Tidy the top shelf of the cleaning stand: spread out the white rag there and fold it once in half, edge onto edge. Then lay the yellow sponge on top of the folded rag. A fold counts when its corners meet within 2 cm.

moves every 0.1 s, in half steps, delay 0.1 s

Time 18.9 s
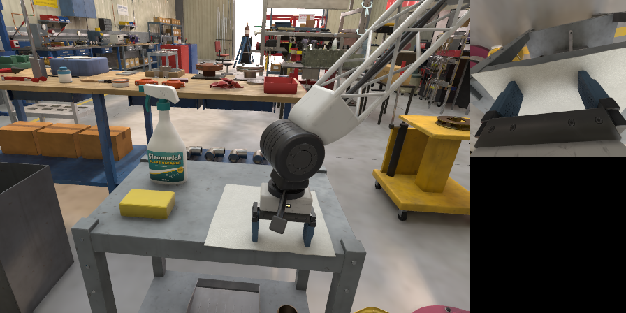C524 R526597367500600500401500510094e639443392

R502488506500496500500
R501476502501498502497
R502464496504506502500
R503460490508514507491
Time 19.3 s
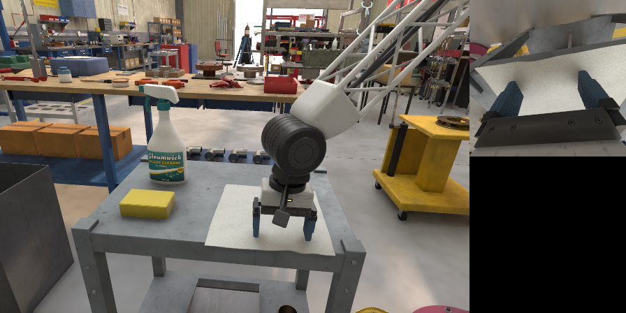C524 R526594368499600500400499509094e641441393

R506472488516528513500
R507488487522540518500
R510496484526546520492
R510496484527546522500
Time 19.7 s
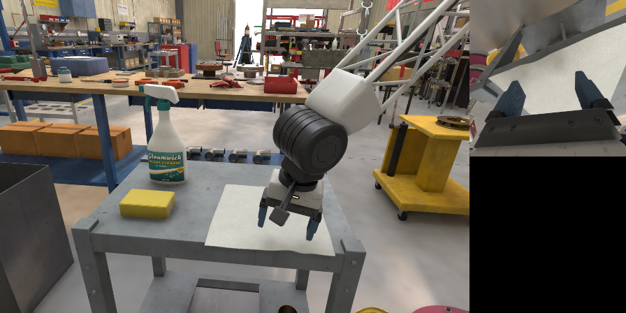C524 R527589366491599514406487530079e646438390

R512500483527546522492e515514468
R515502483529550523500e521534468
R517498479530556525500e522544467
R518498478532558528492
